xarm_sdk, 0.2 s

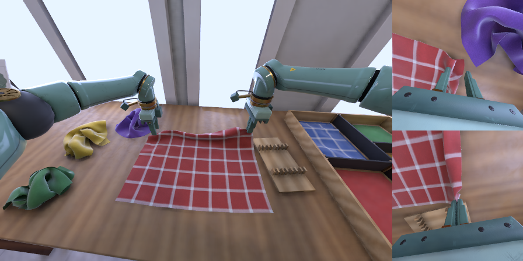R 626 -216 83, 0 0 -100, 100 0 0, 2. L 672 185 41, 0 0 -100, 100 -1 0, 34. Base. Head 0 42. Camera 226 0 436, 74 0 -67, 0 -100 0
right.set_servo_cartesian([625.9, -215.7, 82.9, 179.8, 0.2, 90.0])
right.set_gripper_position(17)
left.set_servo_cartesian([671.6, 184.6, 41.1, 180.0, -0.1, 89.3])
left.set_gripper_position(263)
base.move(0.0, 0.0, 0.0)
head.move(0.0, 42.0)

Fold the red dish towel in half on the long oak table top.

right.set_servo_cartesian([625.7, -215.7, 81.1, 179.9, 0.2, 90.1])
right.set_gripper_position(33)
left.set_servo_cartesian([672.3, 184.5, 40.3, 180.1, -0.1, 89.3])
base.move(0.1, -0.2, 0.0)
head.move(0.1, 42.0)
